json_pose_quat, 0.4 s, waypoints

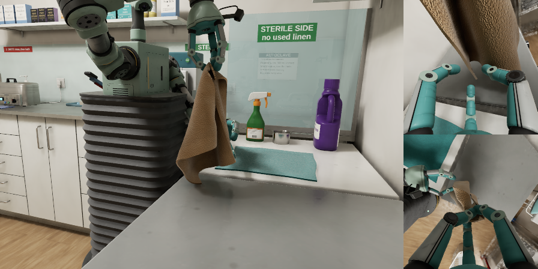R 469 -411 1165, 26 -9 -96, -1 -100 9, 7, tips 0 5 144, 7 9 148, -18 2 143. L 494 -346 949, 39 -89 -24, -92 -40 0, 47, tips 0 32 147, 27 -16 146, -27 -16 146. Camera 655 -1090 1142, -29 93 -21, 95 30 2
{"right": {"position": [0.469, -0.411, 1.165], "rotation": [0.047, 0.990, 0.003, 0.129], "gripper": 0.007, "thumb": [0.000, 0.005, 0.144], "index": [0.007, 0.009, 0.148], "middle": [-0.018, 0.002, 0.143]}, "left": {"position": [0.494, -0.346, 0.949], "rotation": [0.337, 0.661, -0.430, 0.515], "gripper": 0.047, "thumb": [0.000, 0.032, 0.147], "index": [0.027, -0.016, 0.146], "middle": [-0.027, -0.016, 0.146]}}

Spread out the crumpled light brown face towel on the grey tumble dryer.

{"right": {"position": [0.469, -0.410, 1.165], "gripper": 0.016, "thumb": [0.000, 0.021, 0.132], "index": [-0.020, -0.012, 0.124], "middle": [0.004, -0.003, 0.131]}, "left": {"position": [0.509, -0.378, 0.939], "rotation": [0.336, 0.661, -0.430, 0.515], "middle": [-0.028, -0.016, 0.147]}}
